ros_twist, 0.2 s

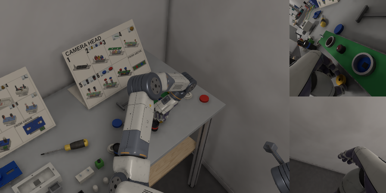R 519 42 274, 0 0 -100, 100 0 0, 96, tips 15 -12 123, 21 106 124, 4 106 125, -13 107 122, -28 104 102. L 326 631 18, -6 -14 -99, 100 6 -7, 10, tips 15 -28 124, 15 -64 125, 6 -44 71, -10 -40 63, -21 -39 57. Base. Camera -17 -206 1097, 21 67 -72, 95 -30 0

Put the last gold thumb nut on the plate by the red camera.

right_twist: {linear: {x: 0.000, y: 0.000, z: 0.000}, angular: {x: 0.00, y: 0.00, z: 0.00}}
right_gripper: {position: 0.096}
right_thumb: {thumb_x: 0.000, thumb_y: 0.000, thumb_z: 0.000}
right_index: {index_x: 0.000, index_y: 0.000, index_z: 0.000}
right_middle: {middle_x: 0.000, middle_y: 0.000, middle_z: 0.000}
right_ring: {ring_x: 0.000, ring_y: 0.000, ring_z: 0.000}
right_little: {little_x: 0.000, little_y: 0.000, little_z: 0.000}
left_twist: {linear: {x: 0.001, y: 0.002, z: 0.019}, angular: {x: 0.00, y: 0.00, z: 0.00}}
left_gripper: {position: 0.000}
left_thumb: {thumb_x: -0.001, thumb_y: -0.006, thumb_z: -0.005}
left_index: {index_x: 0.000, index_y: 0.005, index_z: -0.003}
left_middle: {middle_x: 0.000, middle_y: -0.001, middle_z: -0.013}
left_ring: {ring_x: 0.000, ring_y: 0.000, ring_z: -0.013}
left_little: {little_x: 0.002, little_y: -0.003, little_z: -0.007}
cmd_vel: {linear: {x: 0.000, y: 0.000}, angular: {z: 0.00}}
